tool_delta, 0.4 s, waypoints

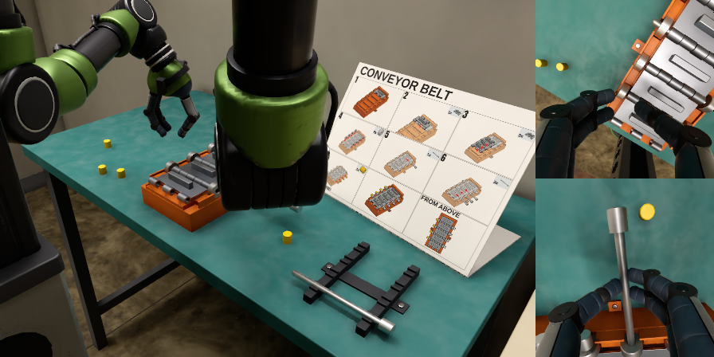R 5 472 769, 1 100 -1, -67 0 -74, 4, tips 0 -11 145, 12 10 147, -12 10 146. L -203 383 883, -7 99 14, 96 10 -26, 21, tips 0 20 145, 12 -19 146, -12 -19 146. Base. Camera 1379, 0 50 87, 100 0 0

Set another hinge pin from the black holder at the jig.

R458501498500500500496t500519491i500481491m500483492 L500500500500500500499t500499500i500500500m500501500 B500500500
